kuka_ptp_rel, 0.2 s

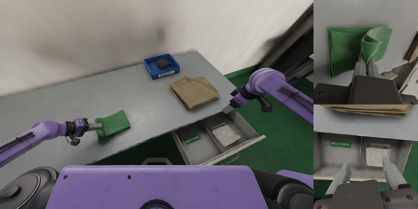R joints 103 91 80 122 -57 -107 27, 415 -393 976, 9 0 -100, 61 -79 6, 70. L joints 70 115 79 131 -49 -41 31, 340 335 876, 36 -56 -74, 40 -62 67, 8. Torso joints 752. Base. Head 0 57. Camera 120 0 1454, 54 0 -84, 0 -100 0

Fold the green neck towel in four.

L: PTP_REL {A1 0.42, A2 0.13, A3 -1.49, A4 -0.35, A5 0.66, A6 0.74, A7 -2.15}
L: GRIP(5.0)
